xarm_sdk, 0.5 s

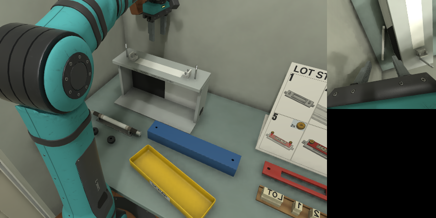R 641 31 241, -1 0 -100, -96 27 1, 59. Camera -112 -262 627, 68 24 -69, 34 -94 2
arm.set_servo_cartesian([641.0, 31.4, 240.9, 179.6, -0.1, -105.5])
arm.set_gripper_position(454)

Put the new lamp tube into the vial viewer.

arm.set_servo_cartesian([641.2, 32.1, 164.7, 180.0, -0.1, -105.5])
